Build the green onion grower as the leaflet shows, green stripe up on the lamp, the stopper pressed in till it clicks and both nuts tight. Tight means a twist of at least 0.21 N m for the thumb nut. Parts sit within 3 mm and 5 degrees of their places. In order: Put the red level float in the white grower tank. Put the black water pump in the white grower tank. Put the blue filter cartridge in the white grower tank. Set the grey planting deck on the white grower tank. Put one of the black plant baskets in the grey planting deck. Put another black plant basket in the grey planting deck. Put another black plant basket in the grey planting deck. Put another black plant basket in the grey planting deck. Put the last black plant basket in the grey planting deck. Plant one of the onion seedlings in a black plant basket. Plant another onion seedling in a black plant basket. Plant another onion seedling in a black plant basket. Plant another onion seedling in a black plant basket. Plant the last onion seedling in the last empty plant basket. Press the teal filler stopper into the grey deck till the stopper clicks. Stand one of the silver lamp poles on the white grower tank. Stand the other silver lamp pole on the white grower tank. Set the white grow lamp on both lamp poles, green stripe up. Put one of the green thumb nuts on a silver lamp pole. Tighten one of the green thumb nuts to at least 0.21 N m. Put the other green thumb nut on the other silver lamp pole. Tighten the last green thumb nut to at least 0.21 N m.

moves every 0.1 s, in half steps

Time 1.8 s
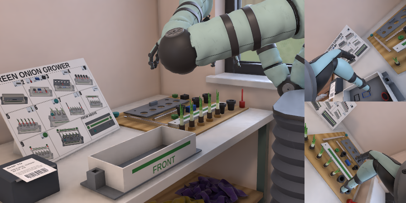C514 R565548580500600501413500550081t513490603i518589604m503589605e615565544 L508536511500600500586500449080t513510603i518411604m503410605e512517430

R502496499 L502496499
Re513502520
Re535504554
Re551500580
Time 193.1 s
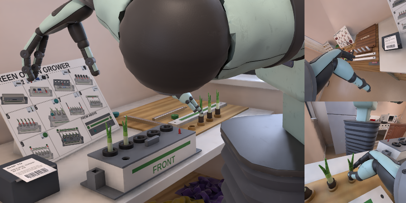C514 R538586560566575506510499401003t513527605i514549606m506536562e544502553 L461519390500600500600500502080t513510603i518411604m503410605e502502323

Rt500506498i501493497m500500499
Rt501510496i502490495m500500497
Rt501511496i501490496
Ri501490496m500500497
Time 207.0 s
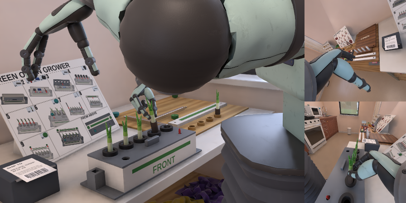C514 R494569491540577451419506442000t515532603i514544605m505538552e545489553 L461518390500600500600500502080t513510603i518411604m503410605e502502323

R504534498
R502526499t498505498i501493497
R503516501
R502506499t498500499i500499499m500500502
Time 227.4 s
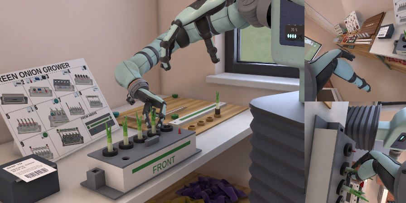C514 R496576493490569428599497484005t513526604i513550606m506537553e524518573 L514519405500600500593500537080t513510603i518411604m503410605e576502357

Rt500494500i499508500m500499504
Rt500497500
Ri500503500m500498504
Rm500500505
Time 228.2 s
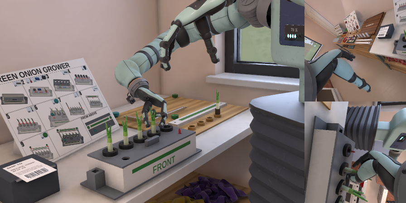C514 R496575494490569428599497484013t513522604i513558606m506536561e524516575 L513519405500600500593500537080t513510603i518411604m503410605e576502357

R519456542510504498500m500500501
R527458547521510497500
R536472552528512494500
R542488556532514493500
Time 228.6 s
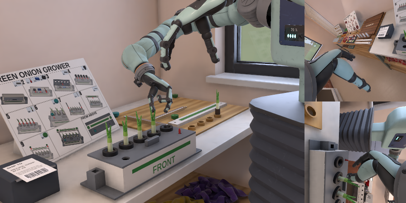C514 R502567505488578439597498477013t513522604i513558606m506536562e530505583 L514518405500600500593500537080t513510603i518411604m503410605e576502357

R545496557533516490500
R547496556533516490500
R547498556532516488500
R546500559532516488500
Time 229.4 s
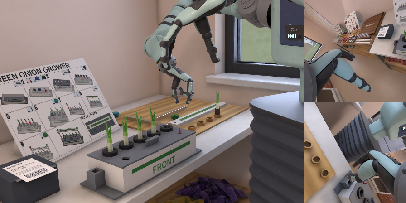C514 R522568533494599486588498452013t513522604i513558606m506536562e542486592 L514519405500600500593500537080t513510603i518411604m503410605e576502357

R544502559529516483500
R541504558529516483500
R539502559529516481500
R542502560528516479500
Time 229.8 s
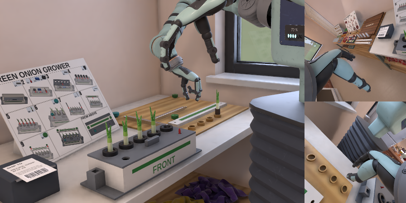C514 R531569547508599507580498441013t513522604i513558606m506536562e546480593 L514519405500600500593500537080t513510603i518411604m503410605e576502357

R542502560528516479500
R542502560528516479500
R542502560527516477500
R543504558524516476500
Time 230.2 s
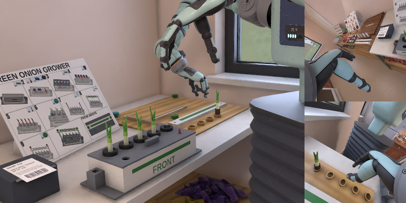C514 R541570561526593525572499430013t513522604i513558606m506536562e549478594 L514518405500600500593500537080t513510603i518411604m503410605e576502357

R543506558524516476500
R539510557524516476500
R533514551521514478500
R528518542517512479500
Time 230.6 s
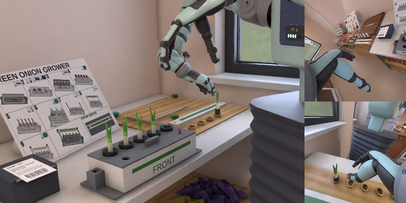C514 R549573574546581535562499422013t513522604i513558606m506536562e549481594 L514518405500600500593500537080t513510603i518411604m503410605e576502357

R518520527513508485500
R511520510509504491500
R505510502505502496500
hold
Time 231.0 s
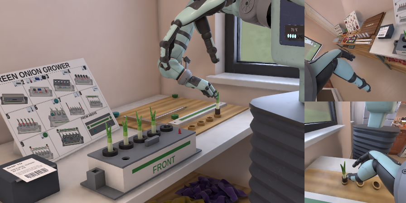C514 R552577578555574539558499419013t513522604i513558606m506536562e548486595 L513519405500600500593500537080t513510603i518411604m503410605e576502357

hold
hold
hold
R509512505
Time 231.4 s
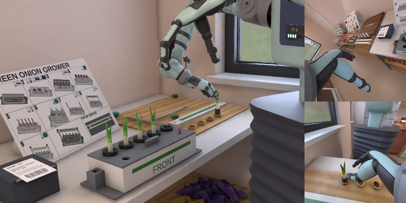C514 R552577578554574539559499419013t513522604i513558606m506536562e548486595 L514518405500600500593500537080t513510603i518411604m503410605e576502357

R518524512
R524528515499500503500
R524528515
R520522511
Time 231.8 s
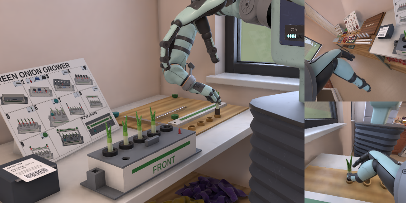C514 R557584582554575538558499419013t513522604i513558606m506536562e548490596 L514518405500600500593500537080t513510603i518411604m503410605e576502357

R514512507
R508504503
hold
hold
R502496499t500503500i500495499
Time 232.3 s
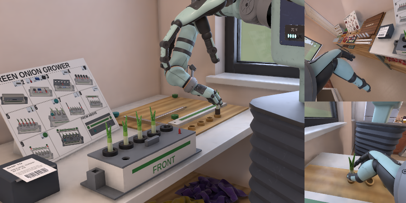C514 R558586582554575538558499419013t513522604i513558606m506536562e548491596 L514519405500600500593500537080t513510603i518411604m503410605e576502357

Rt500505500i500493499
hold
Rt500504500i500496500
Rt500504500i500496500
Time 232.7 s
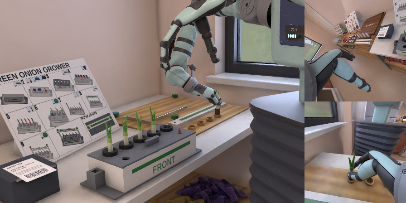C514 R558585582554575538559499419005t513526604i513551605m506536562e548491596 L514518405500600500593500537080t513510603i518411604m503410605e576502357

Rt499504500
Rt499505500i500496500
Rt500503499i500497499
Rt501506498i501493498m500500498
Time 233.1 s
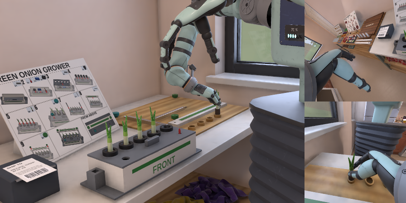C514 R558585582554575538558499419002t513529605i513550606m506536562e548491596 L514519405500600500593500537080t513510603i518411604m503410605e576502357

Rt501510496i502489496m500500497
Ri502490496
Rt501511496i502489496m500500497
Rt501507498i501493498m500500497
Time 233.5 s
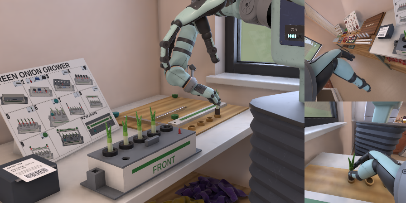C514 R558586582554575538559499419001t513529604i514548605m506536559e548491596 L514518405500600500593500537080t513510603i518411604m503410605e576502357

Rt500505499i500496499
Rt501504499m500500497
R502494499
R502474499500502500500
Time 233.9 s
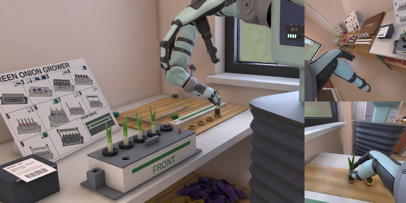C514 R558585582554575538559499419001t513529604i513549605m506537556e548491596 L514519405500600500593500537080t513510603i518411604m503410605e576502357

R497454493500506500500
R481454467500516500500
R461462443500530500500t501506498i501494498
R451470430500536500500t500507498i501493498m500501500
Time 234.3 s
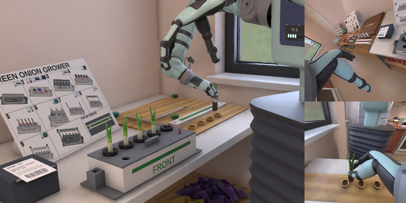C514 R553576576558575531548500412001t513529604i513549605m506537555e549484595 L514518405500600500593500537080t513510603i518411604m503410605e576502357

R448476422499538498500t501508498i502491497m500501499
R447480421499538498500t501509498i502490497m500501498
R449480420500538500500t501510497
R450478417498538501500t501511496i501489496
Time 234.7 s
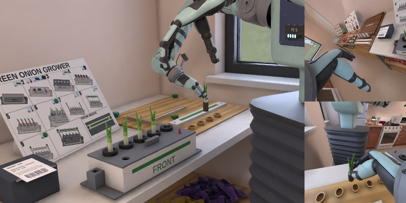C514 R541572558565575514522500402001t513529605i514548605m506538554e546486594 L513519405500600500593500537080t513510603i518411604m503410605e576502357

R450478417498540501500m500500499
R448480418500540500500
R448480416500538500500
R446478417499538503500
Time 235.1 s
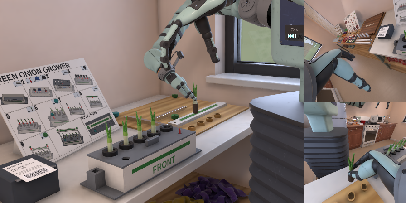C514 R529568539567574496493500400001t513530604i513548605m506538553e544489593 L514519405500600500593500537080t513510603i518411604m503410605e576502357

R446478417498540501500
R447480414498540501500
R448482416498540501500
R448482418499540503500
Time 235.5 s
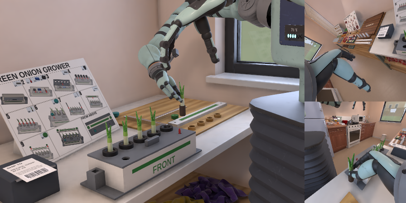C514 R516564520563574477465500406001t513530604i513548605m506538553e541492592 L514519405500600500593500537080t513510603i518411604m503410605e576502357

R452484421499538503500
R458492429498536501500
R467500440498532501500
R480508461499524503500
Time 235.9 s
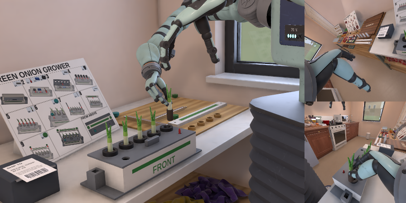C514 R506563505555574461442500419001t513530604i513548605m506538553e536497589 L514519405500600500593500537080t513510603i518411604m503410605e576502357

R491512480501514502500
hold
Rt501507498i501493497
R502498499498502501500t501504499i500496498m500500501
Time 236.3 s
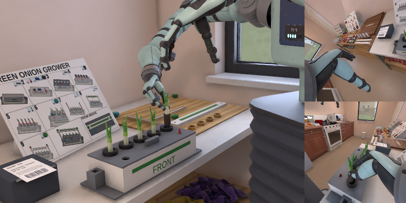C514 R504565502552575458437500422001t513530604i513548605m506538553e536498589 L514518405500600500593500537080t513510603i518411604m503410605e576502357

Rm500500502
Ri501495499
R504496498501500502500m500499502
R504496498504500505500
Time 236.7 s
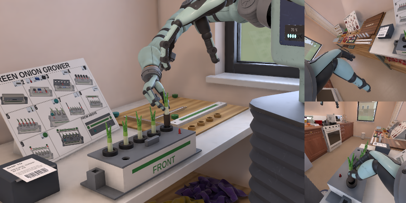C514 R504565502551575457437499423001t513529604i513549605m506537555e536498589 L514519405500600500593500537080t513510603i518411604m503410605e576502357

R502496499505500507500
R502500499504500505500
R502502499
R502504499
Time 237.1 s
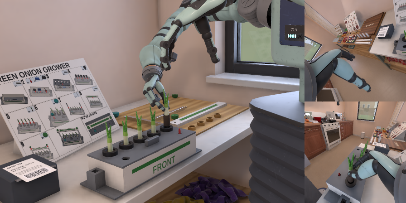C514 R504565502549578460437500423001t513529604i514549606m506537556e535497589 L514519405500600500593500537080t513510603i518411604m503410605e576502357

R504508498
R504510498
R502510499
R502506499
